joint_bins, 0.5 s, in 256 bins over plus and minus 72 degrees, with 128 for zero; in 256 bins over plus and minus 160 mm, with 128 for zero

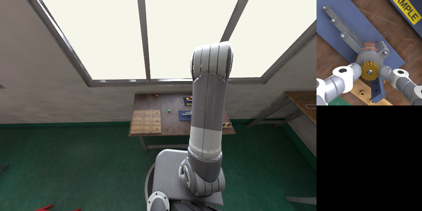R joints -14 35 -36 112 18 49 -11, 542 -131 871, 0 0 -100, 75 -67 0, 25, tips 0 -24 175, 30 94 177, 0 24 177, -30 94 176. Torso joints 736. Base. Camera 13 164 1596, 59 6 -81, 10 -100 0

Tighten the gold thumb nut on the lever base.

127 129 126 128 129 128 133 16 128 124 130 128 128 128 128 134 132 128 128 128 128 128 128 128
